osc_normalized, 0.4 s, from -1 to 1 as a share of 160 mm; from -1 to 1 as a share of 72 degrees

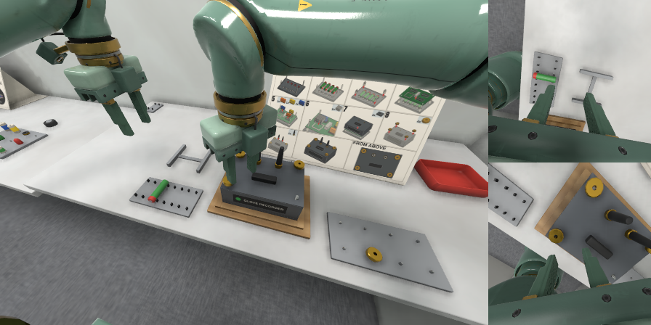R 440 85 950, 0 -1 -100, 79 -61 0, 38. L 479 342 992, 0 0 -100, 100 0 0, 45. Base. Camera 235 22 1187, 68 19 -70, 27 -96 0

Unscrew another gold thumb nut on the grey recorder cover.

[0.026, 0.174, -0.175, -0.002, 0.003, -0.141, 0.31, 0.000, 0.000, 0.000, 0.000, 0.000, 0.000, 0.19, 0.000, 0.000, 0.000]
